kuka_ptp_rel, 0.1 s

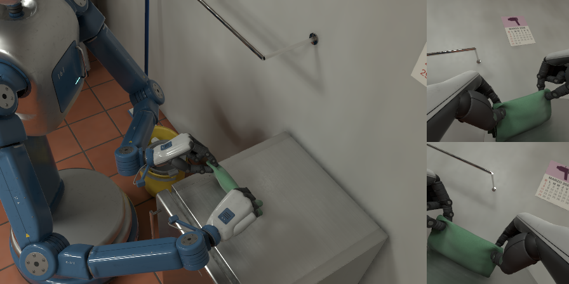R joints 29 35 -17 87 109 -52 -57, 818 -204 955, 30 68 -67, 43 53 73, 0, tips 23 57 174, 23 82 177, 10 64 89, -14 61 80, -31 59 72. L joints 33 5 -73 106 -62 -103 91, 681 -89 952, 84 11 -53, -43 -46 -78, 0, tips 26 -58 174, 24 -81 177, 10 -64 89, -14 -61 80, -31 -59 72. Torso joints 363. Camera 846 -1044 2176, -11 65 -75, 98 22 4

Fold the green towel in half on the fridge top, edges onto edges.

R: PTP_REL {A1 0.38, A2 1.04, A3 -1.29, A4 2.20, A5 -2.92, A6 2.77, A7 4.68}
L: PTP_REL {A1 0.65, A2 1.42, A3 0.36, A4 1.53, A5 0.91, A6 1.13, A7 -0.63}
